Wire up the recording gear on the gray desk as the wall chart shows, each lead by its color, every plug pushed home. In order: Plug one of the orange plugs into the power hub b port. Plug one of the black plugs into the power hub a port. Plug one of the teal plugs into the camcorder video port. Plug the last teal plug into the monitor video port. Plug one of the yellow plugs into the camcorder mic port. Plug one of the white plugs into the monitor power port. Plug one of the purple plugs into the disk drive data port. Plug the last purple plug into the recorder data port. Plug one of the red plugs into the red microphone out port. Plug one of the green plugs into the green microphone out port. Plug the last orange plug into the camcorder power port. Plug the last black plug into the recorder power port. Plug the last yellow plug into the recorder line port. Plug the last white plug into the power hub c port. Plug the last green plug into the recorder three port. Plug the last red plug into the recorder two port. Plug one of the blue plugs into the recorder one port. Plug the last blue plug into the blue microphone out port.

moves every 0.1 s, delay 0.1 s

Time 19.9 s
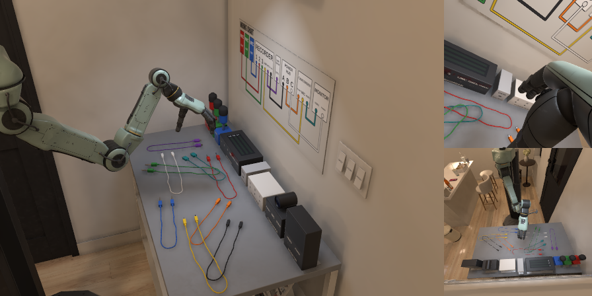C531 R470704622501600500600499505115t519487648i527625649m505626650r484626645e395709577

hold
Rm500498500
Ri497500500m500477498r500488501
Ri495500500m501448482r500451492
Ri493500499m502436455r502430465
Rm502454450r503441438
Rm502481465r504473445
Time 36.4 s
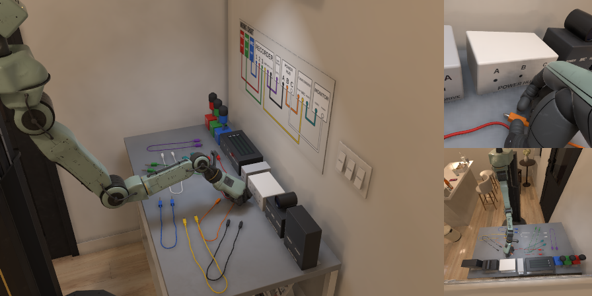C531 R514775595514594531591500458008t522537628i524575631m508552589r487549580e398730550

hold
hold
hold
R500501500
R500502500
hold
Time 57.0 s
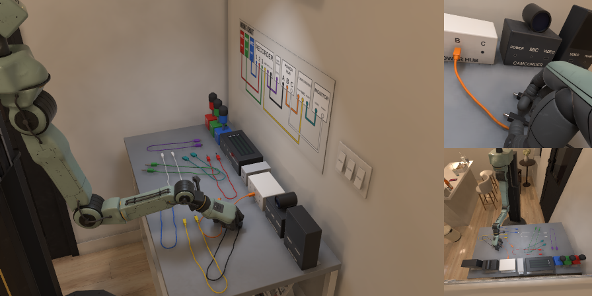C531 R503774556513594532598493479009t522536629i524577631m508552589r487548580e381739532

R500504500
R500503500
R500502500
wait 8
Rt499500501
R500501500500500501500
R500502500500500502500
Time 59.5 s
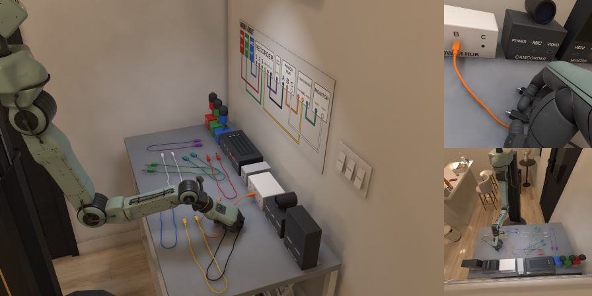C531 R503776556507594533598500479008t523537629i524575631m508552589r487548580e384738532

R500501500i501495500
Ri500495500
Rt499503500i500495500
Rt500501499i500498499
Rt500506497i501494496m500500497r500501497
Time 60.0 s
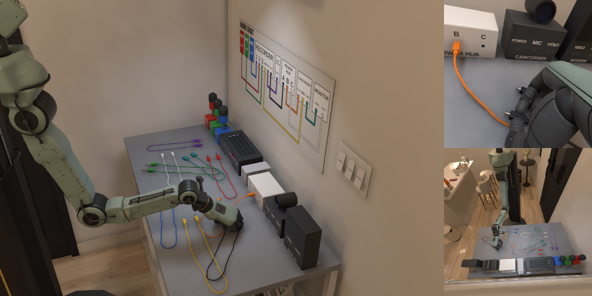C531 R503776556507594533598501479001t523540629i524568631m508552589r487548580e384738532

Rt501510495i502490494m500500496r500500496
Rt501511496i502490495
Rm500500496r500500497
Rm500500496r500500497
R501501500i502490495m500500496r500500497
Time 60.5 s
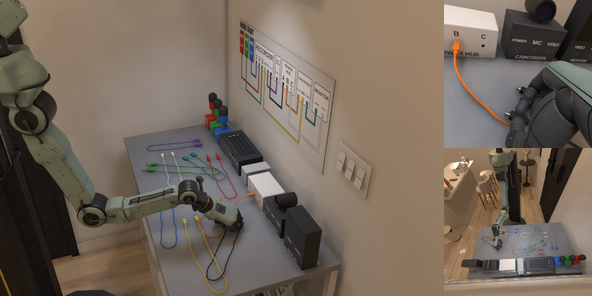C531 R503776556507594533598500479000t523541628i525567631m508553585r487548576e384738532

R501502500m500500496r500501497
Rm500500496r500501497
R500501500
Rm500501497r500501497
hold
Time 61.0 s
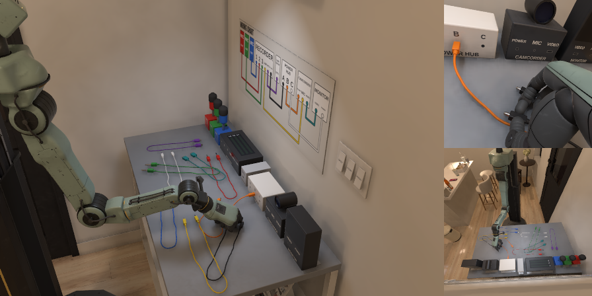C531 R503776556507594533598500479000t523542628i525567631m508553578r487549571e384738532

hold
R500499501t501511495i502489494m500501499r500502499
R500495501
R501489500
R501483500
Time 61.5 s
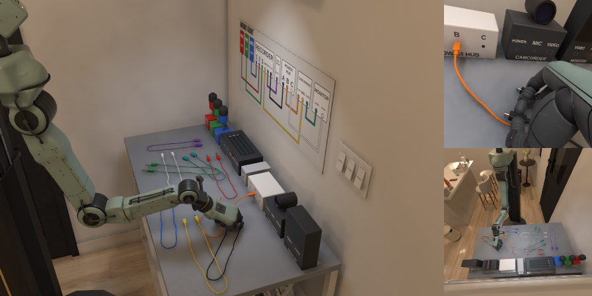C531 R503775556507594533598501479000t523542628i526567631m508554576r487552568e384738533

R500479500
R500478500
R501479502
R502481505
R502486510500505499500
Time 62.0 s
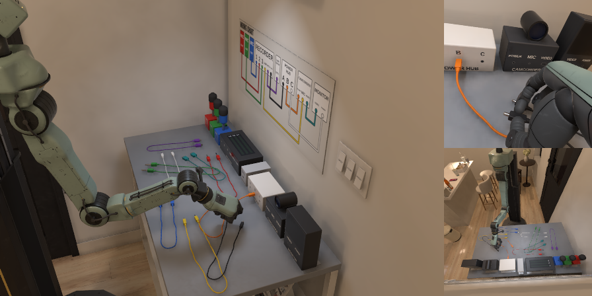C531 R503764557507594533598500479000t523542628i527567631m508554576r487552568e387737533

R501491515499510499500
R501496519498512499500
R503498522498513498500
R503499524499513498500
R502499524499512498500
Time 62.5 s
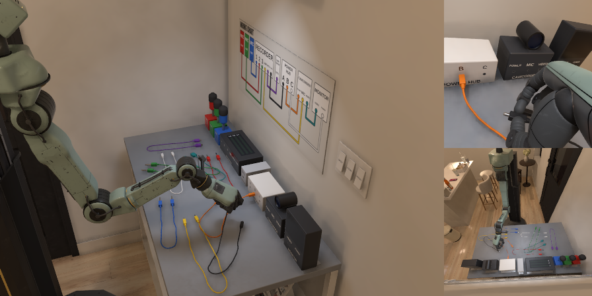C531 R505760565515594529592498462000t522542628i527567631m508555576r487552568e388736538

R502500523498512498500
R502500523498513498500
R502499524499513499500
R503499524499513499500
R503500524498513498500
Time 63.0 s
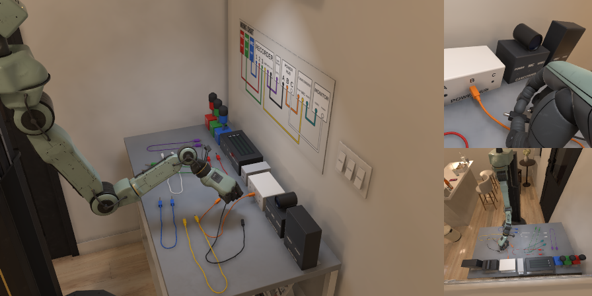C531 R506759577524594523581494442000t522542628i527567631m508555576r487552568e391734546

R503500524498512498500
R503499524498512498500
R503499524498513499500
R504500523499513499500
R505502521499513498500
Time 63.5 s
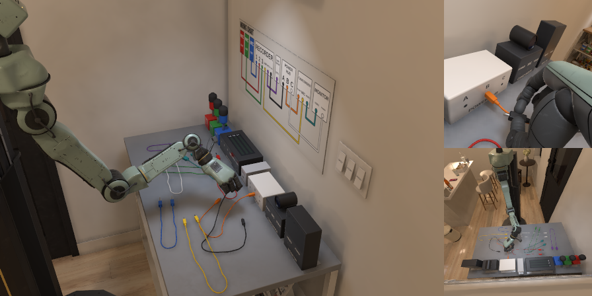C531 R509759591532594512562489422000t522542628i527567631m508555576r487552568e398728558

R507507517498513498500
R509510512498513498500
R510511509499513499500
R510512506499512499500
R510511505499510499500
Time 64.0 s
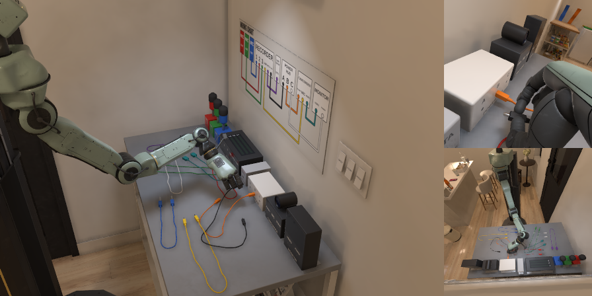C531 R513763599537593500540484410000t522542628i527567631m508554576r487552568e408717571

R509510504499508499500
R509508504500506499500
R507505503500503500500
R505502502
hold
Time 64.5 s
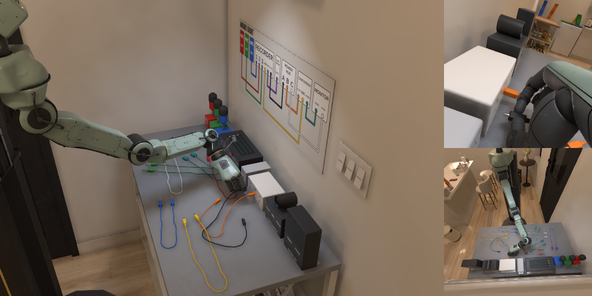C531 R519768601539592493526482405000t522542628i527567631m508554576r487552568e418703580

hold
hold
hold
hold
R501499500
Re499506499
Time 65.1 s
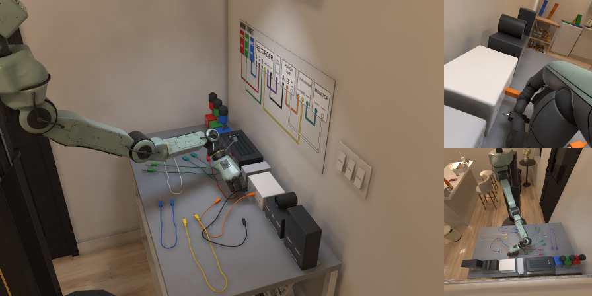C531 R519769601538592494526482405000t522542628i527567631m508554576r487552568e419702581

Re497514498
Re496519497
Re497520498
Re497521498
Re498521499
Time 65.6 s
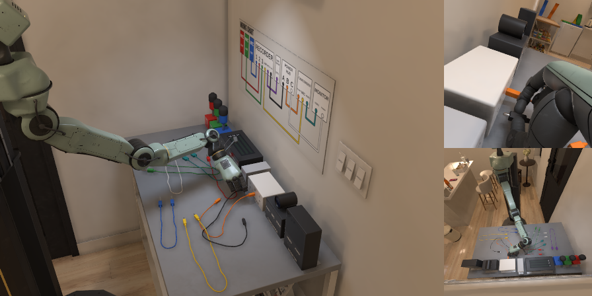C531 R519769601538592494527483405000t522542628i527567631m508554576r487552568e418709580

Re498520499
Re499518499
R500501500e499514500
Re499510500
hold
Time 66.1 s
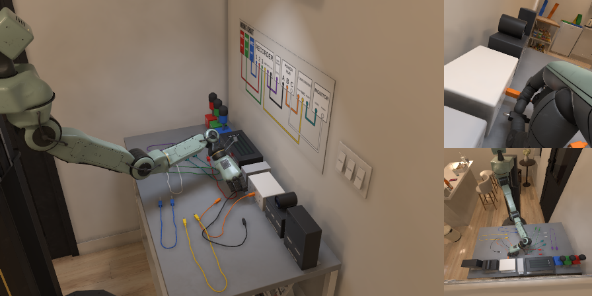C531 R519769601538592494526483405000t522542628i527567631m508554576r487552568e417720579

hold
hold
hold
hold
R500500500500501500500
R501500500500502499500
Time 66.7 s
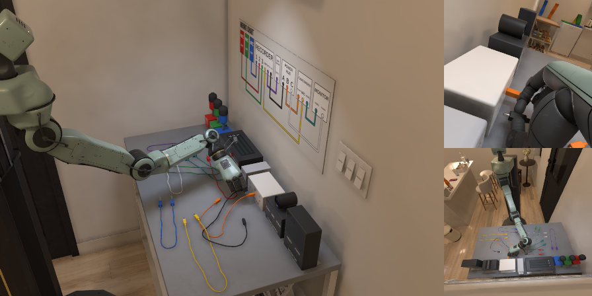C531 R519769601538592494526482405000t522542628i527567631m508554576r487552568e417721579

R503499501500502499500
R504499502500503499500
R503499501500504500500
R501500501501503500500
R502499501
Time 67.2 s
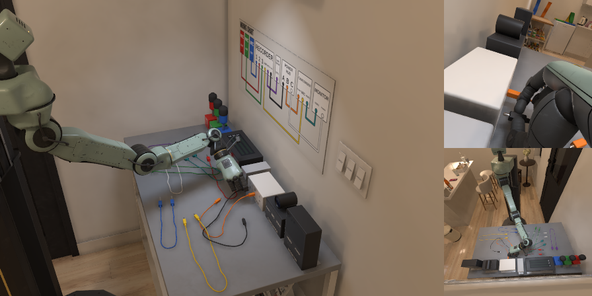C531 R521768602539592491521482404000t522542628i527567631m508554576r487552568e420716581

R502500500500500500500
R502500500
hold
R502499501
R502499501
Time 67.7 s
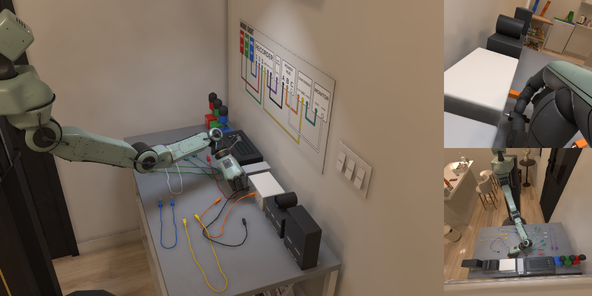C531 R522769602539592492520482404000t522542628i527567631m508554576r487552568e421715582

R502500501
R502500501
R503499501
R503500501
R503500502
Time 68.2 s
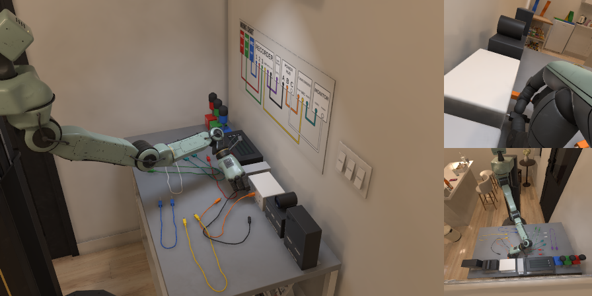C531 R523768602539592492520483404000t522542628i527567631m508554576r487552568e423713582

R503500502
R503500502
R504500502
R504500502
R504500502
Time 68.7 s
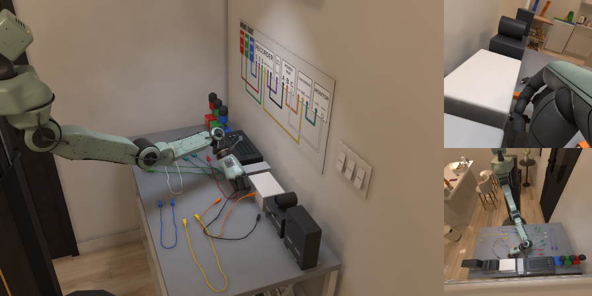C531 R523768602539592491520482404000t521542628i527567631m508554576r487552568e424711583

R504501502
R504501502
R504501502t505510496i500489494
R505501502
hold
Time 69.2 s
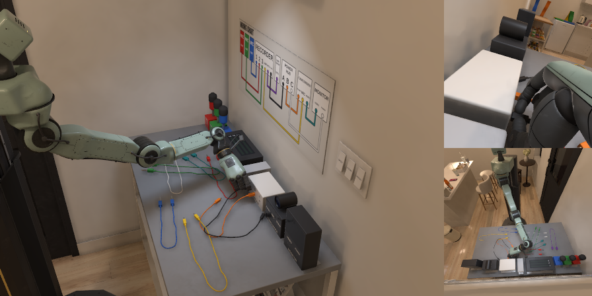C531 R524768603539592492520483404000t520543628i526567631m508554576r487552568e424709584

hold
hold
R502501501
R503501501
R504501501
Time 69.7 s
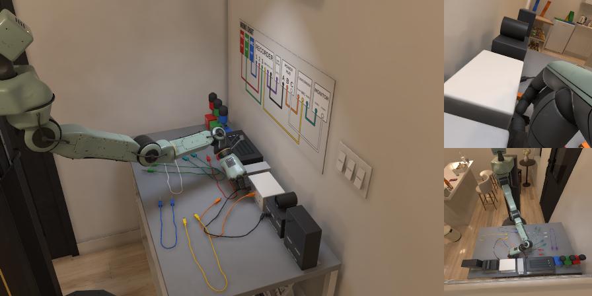C531 R525768603539592492520482404000t522542628i524568631m508554576r487552568e425708584

R504501501
hold
R504501502
hold
R504501502
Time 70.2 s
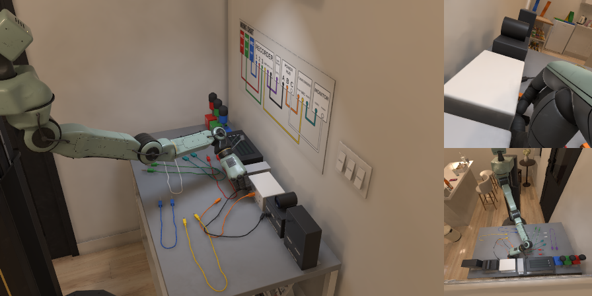C531 R525768603539592491520482404000t522542628i524568631m508554576r487552568e426706585

hold
hold
R502501501
R500501500
R499501500
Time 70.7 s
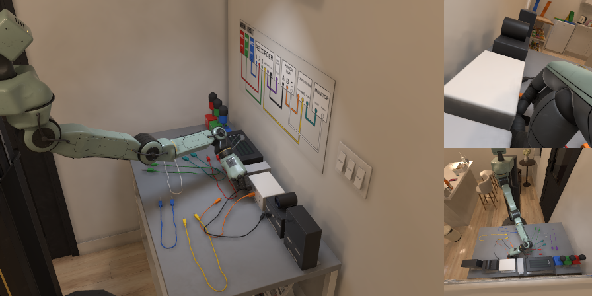C531 R525768603539592492520483404000t522542628i524568631m508554576r487552568e426706585

R498501499
R497501499
R497501499t501510496
R497501499
hold
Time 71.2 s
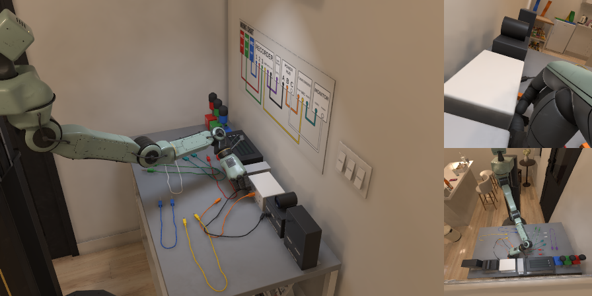C531 R525768603539592492520483404000t523542629i524567631m508554576r487552568e425709584

hold
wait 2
R500499500500500500500
hold
hold
R499500500
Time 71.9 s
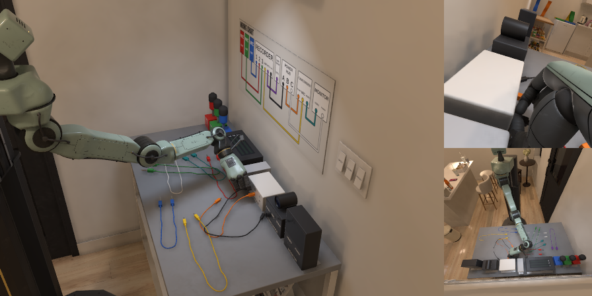C531 R525768603539592492521483404000t523542629i524567631m508554576r487552568e425709584

Rt500510495i502490494
Rt500504498i501495498
Rt500499500i500500501
Ri500501500
Rt500499500
Rt500499500i500501499
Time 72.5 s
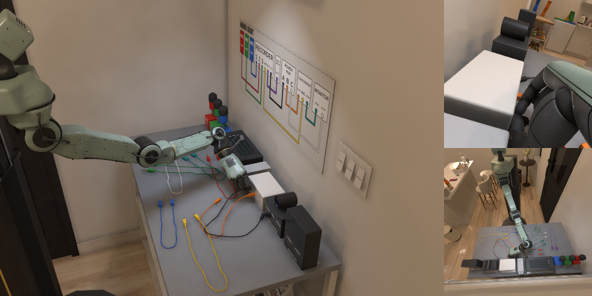C531 R525768603539592492520483404001t523541629i524568632m508554576r487552568e424709584

Rt500498500i500502499
Rt500493500i499507499m500499502r500499502
Ri499509499m500499506r500498506
Rt499497500i499505500m500500507r500499506
Rt500501500m500500507r500499507
Rt499502500i500499500m500500507r500499506
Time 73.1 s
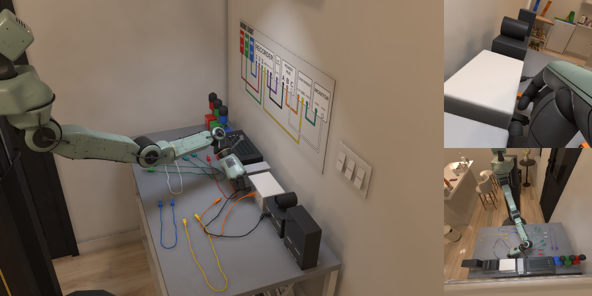C531 R525768603539592492520483404012t523535629i523577631m508554582r487550574e424709584

Rm500499506r500498505
Rt500501500m500500503
Rm500500502
Rm500500501
R499498499
R497496498
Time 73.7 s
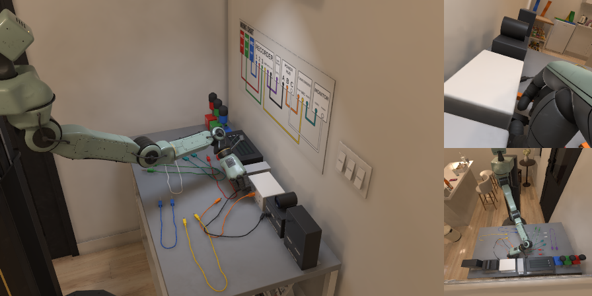C531 R525768603539592492520483404009t522537629i523576631m508553589r487548579e424709584

R495491498
R495486498
R495482498
R494482498
R495486499
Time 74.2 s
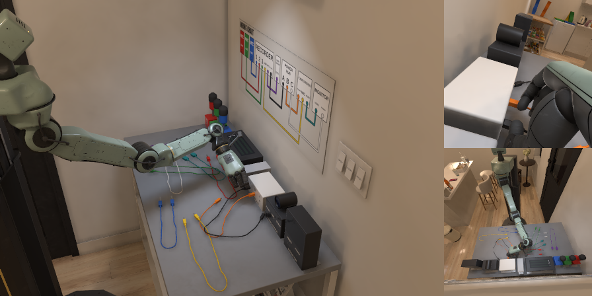C531 R522762602539592492521483404009t522537629i523576631m508553589r487548579e421715582

R497491499
R498495499
hold
hold
hold
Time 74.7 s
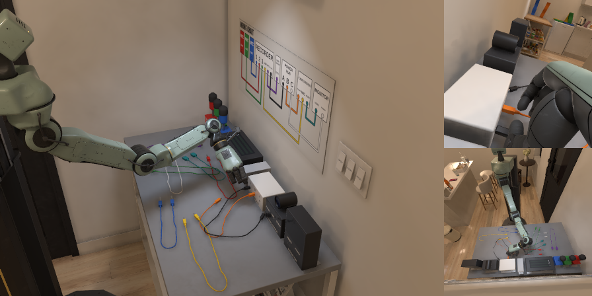C531 R521757601539592492520483404009t522537629i523576631m508553589r487548579e420717581

R498499502500498500500t500497500i500503500
R494498504500496501500t500493500i499506500
R488495507500492502500t500490502i499509500
R483493510500488502500t500489502i499510500
R479492512500485502500t499491501i499509501
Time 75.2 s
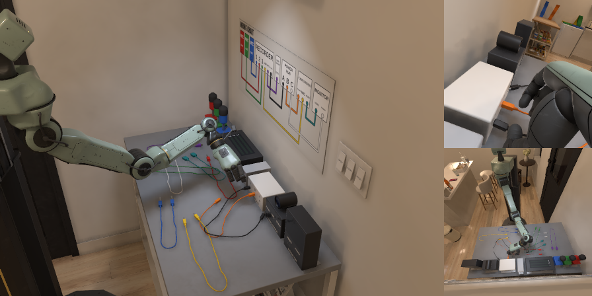C531 R518756604538592495528483405018t522530629i523582631m508553589r487548579e417721580

R477491513501484502500t499495500i499505501
R477491514501483503500
R478491514500483503500
R477492514500483503500
R477492514501483503500
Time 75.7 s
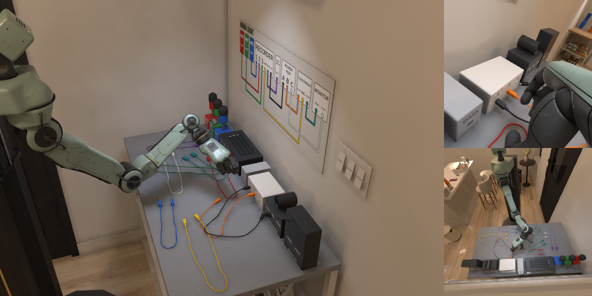C531 R504751613533594508559486420031t521522630i522591632m508553589r487548579e405733575

R478493515501483503500
R479494516501483503500
R481498518501483503500
R482500520501483503500
R483501520501483503500
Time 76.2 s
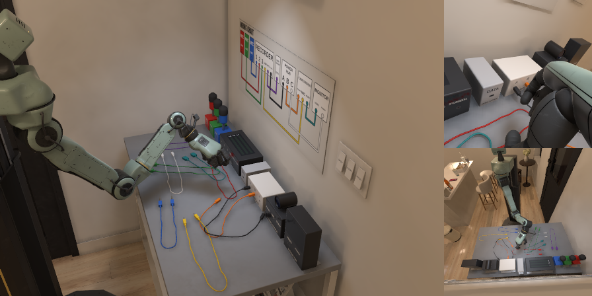C531 R493748621524595518580490441031t521522630i522591632m508553589r487548579e398739572

R484501519501483503500
R484502519501483504500
R484502520501483503500
R484501520501483503500
R484502520501483503500
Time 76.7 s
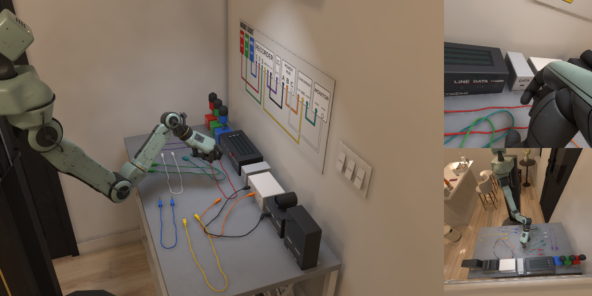C531 R482749634510596525597496474031t521522630i522591632m508553589r487548579e395741570

R484501520501483503500
R484501520501483503500
R484501521501483503500
R484502521501483504500
R485502520501483504500
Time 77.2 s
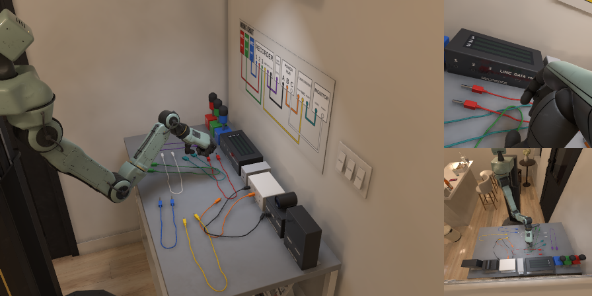C531 R473750645498596527600501504031t521522630i522591632m508553589r487548579e394741571

R485501520501483503500
R485501521501483503500
R484502521501483503500
R484502521501483503500
R484501521501483504500
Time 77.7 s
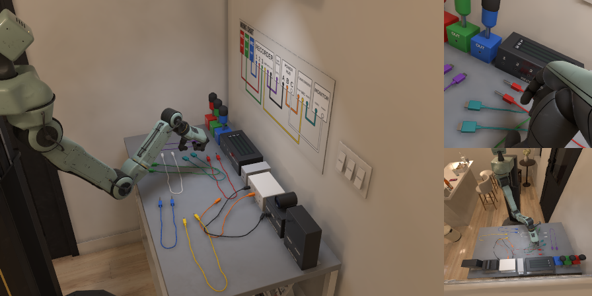C531 R462751658482595524591508540031t521522630i522591632m508553589r487548579e396739573

R484501521501483504500
R484503521502484503500
R487508518502485503500
R489515514501487502500
R493521509500493501500
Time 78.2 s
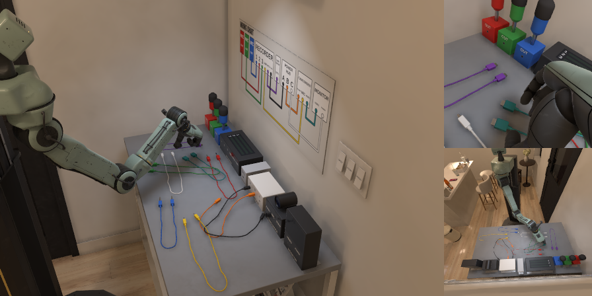C531 R454753668470594518576511564031t521522630i522591632m508553589r487548579e399735577

R497525504
R499521501
R500514500501500500500
R500507500
R500503499
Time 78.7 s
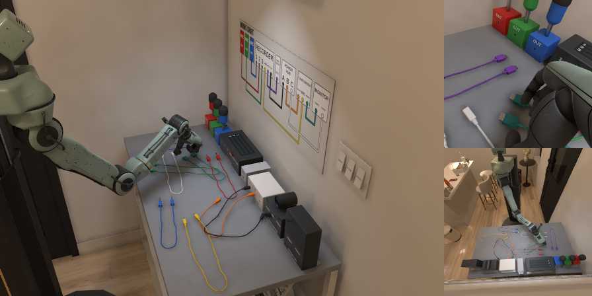C531 R452764670468593516571512569031t521522630i522591632m508553589r487548579e398737576

hold
hold
R500501501t500502498i500498498
R500504501501500499500t501505499i501495499
R500507502503500497500t501508499i501492499
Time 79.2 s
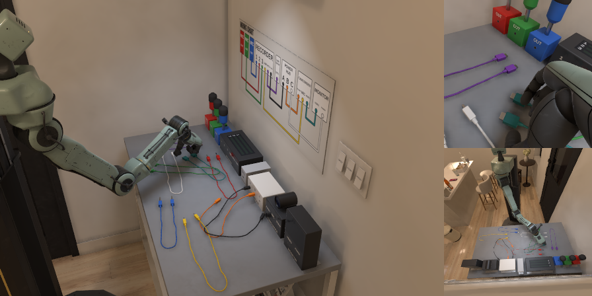C531 R452765670469593517571512569029t521523629i522589631m508553589r487548579e397737576

R500510502504501496500t501508500i501495500
R500511502504501496500i500495500
R500511501504500496500t500498499i500497499
R500508501504500496500i500499500
R500506500t500499500i500499500
